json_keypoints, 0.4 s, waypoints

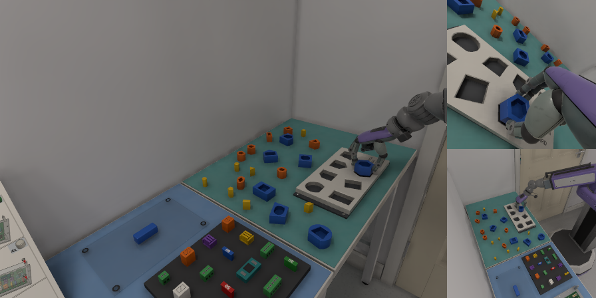R 502 -310 792, 1 0 -100, 100 -1 1, 42, tips 15 18 122, 24 74 123, 6 75 123, -8 29 64, -17 31 56. Base. Camera 278 510 1272, 63 -62 -47, -72 -69 -6
{"arm": {"points": [500.7, -310.2, 912.0, 470.7, -309.4, 791.8, 532.7, -309.9, 792.3], "thumb": [15.3, 17.7, 122.1], "index": [23.7, 74.5, 123.2], "middle": [5.7, 75.0, 122.9], "ring": [-8.0, 28.5, 63.8], "little": [-16.8, 30.7, 56.0]}, "base": [0.0, 0.0, 0.000]}

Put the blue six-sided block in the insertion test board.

{"arm": {"points": [499.9, -310.1, 900.0, 477.6, -309.3, 779.7, 524.7, -309.6, 780.2], "thumb": [17.4, 44.5, 113.9], "index": [21.8, 59.0, 120.2], "middle": [6.0, 61.8, 118.6], "ring": [-7.7, 28.1, 63.1], "little": [-16.0, 30.7, 56.7]}, "base": [0.0, 0.2, 0.000]}
